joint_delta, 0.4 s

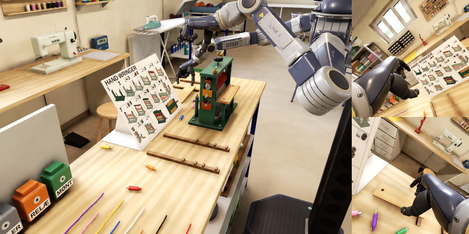R joints 20 67 -81 50 53 -45 38, 695 -104 78, 0 17 -99, 100 3 0, 44, tips 15 6 124, 15 87 125, 6 44 74, -10 40 66, -21 39 60. L joints 86 76 -57 116 66 -68 23, 488 358 389, 42 0 -91, -91 0 -42, 40, tips 15 -9 124, 15 -85 126, 6 -44 74, -10 -40 66, -21 -39 60. Torso joints 680. Base. Camera 157 1184 600, 37 -80 -47, -91 -42 0

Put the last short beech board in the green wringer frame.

R483474505455502536477500t500500500i500500500m500500500r500500501l500500500 L500500500500500500500499t500499500i500500500m500500500r500500500l500500500 B500500500
